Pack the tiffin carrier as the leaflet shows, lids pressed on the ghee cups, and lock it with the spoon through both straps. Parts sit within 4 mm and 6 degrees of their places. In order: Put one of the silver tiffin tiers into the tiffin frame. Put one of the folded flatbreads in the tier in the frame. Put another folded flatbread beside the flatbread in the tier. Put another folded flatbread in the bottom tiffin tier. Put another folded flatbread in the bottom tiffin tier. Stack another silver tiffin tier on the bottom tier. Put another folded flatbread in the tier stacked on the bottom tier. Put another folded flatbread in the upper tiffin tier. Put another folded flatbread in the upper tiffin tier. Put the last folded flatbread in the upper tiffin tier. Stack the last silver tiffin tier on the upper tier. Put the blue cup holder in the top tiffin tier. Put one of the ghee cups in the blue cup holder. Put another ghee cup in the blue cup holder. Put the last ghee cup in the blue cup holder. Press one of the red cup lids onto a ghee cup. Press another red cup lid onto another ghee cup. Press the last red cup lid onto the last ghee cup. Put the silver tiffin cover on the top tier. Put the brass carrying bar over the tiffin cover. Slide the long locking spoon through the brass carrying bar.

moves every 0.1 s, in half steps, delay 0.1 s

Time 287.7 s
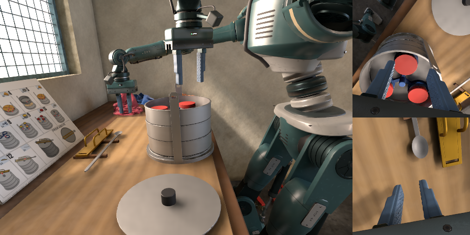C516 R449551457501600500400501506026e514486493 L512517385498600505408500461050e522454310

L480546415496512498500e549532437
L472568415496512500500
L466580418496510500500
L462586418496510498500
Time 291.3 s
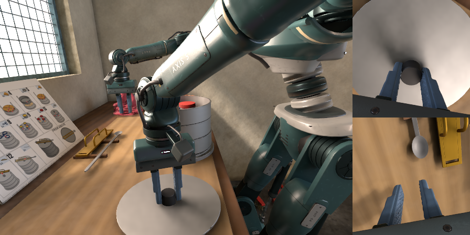C516 R449551457501600500400501506026e514486493 L496570341500600500402500480028e538479291

L500462506
L501442510500502500500e506474494
L501424516
L499420520500502500500
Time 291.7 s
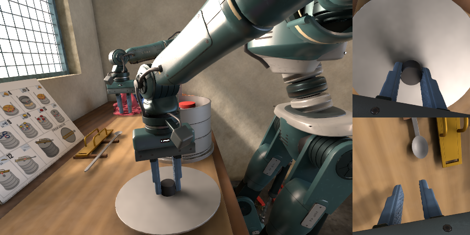C516 R449551457501600500400501506026e514486493 L496563342500600500402500481028e540476290

L501436516
L501458510
L500480504
hold
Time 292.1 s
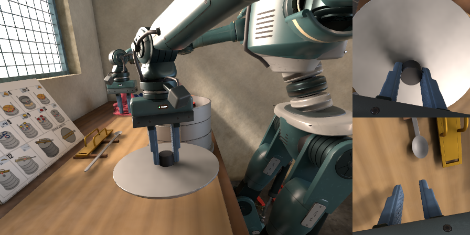C516 R449551457501600500400501506026e514486493 L496549346500600500402500481028e541472289

hold
hold
L500480502
L500454506500502500500
L499420514
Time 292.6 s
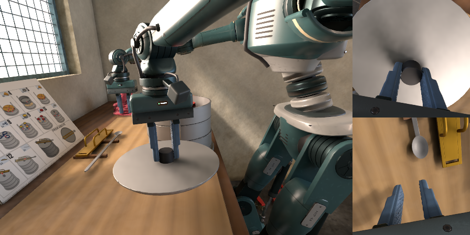C516 R449551457501600500400501506026e514486493 L496547346500600500402500481028e541472289

L501396518500502500500e500466504
L503386522500502500500e498460506
L507392526500504500500e495460510
L508412538500504500500e485462517
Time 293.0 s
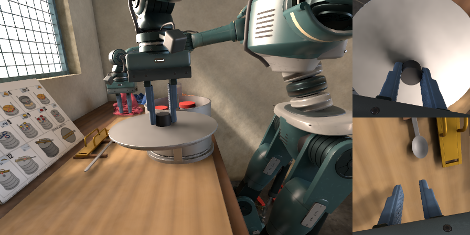C516 R449551457501600500400501506026e514485493 L496527349500600500401500483028e541465289

L509432552500506500500
L510462576500508500500
L509486596500510500500
L512498612500512498500e430472574
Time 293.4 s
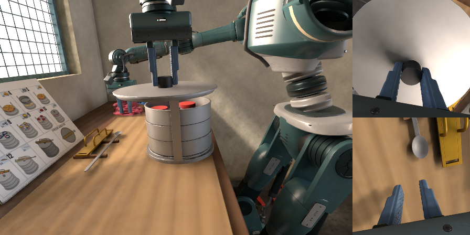C516 R449551457501600500400501506026e514486493 L498513360499600500401499487028e536458295

L512498622500514500500e428470588
L514496627500514500500e431472600
L515496631502514500500e437478607
L512496626502514500500e447484609
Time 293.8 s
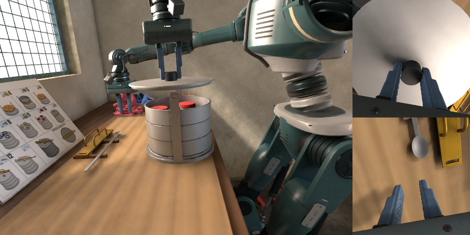C516 R449551457501600500400501506026e514486493 L501512385500600499400500497028e520452313

L512496616502512500500e459488602
L510504584502508500500
L506512548502506502500
L501514518
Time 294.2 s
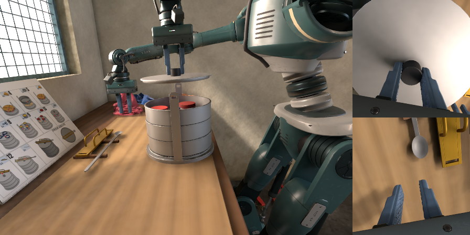C516 R449551457501600500400501506026e514486493 L504512409500600499400500505028e511449334

L500512504500500500500
hold
hold
hold
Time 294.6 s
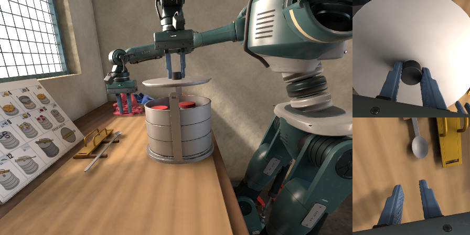C516 R449551457501600500400501506026e514486493 L504515411500600500400500506028e510451337

L500512498
L500528500
L498546500
L496554502
